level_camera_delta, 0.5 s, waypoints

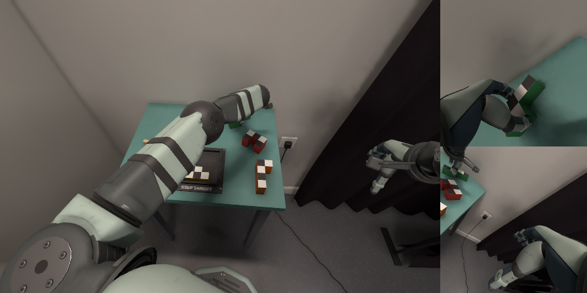R 341 385 224, 0 100 0, 41 0 91, 81, tips 13 -10 103, 18 89 104, 3 90 105, -11 90 102. L 71 583 595, 1 100 1, 31 1 -95, 46, tips 15 -9 105, 18 -69 106, 3 -68 106, -8 -34 56. Base. Head 24 53. Camera 1464, 0 80 60, 100 0 0

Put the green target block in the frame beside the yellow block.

R500500500 L484449471500530501485t499487498i500506500m500508498r500500500 B500500500
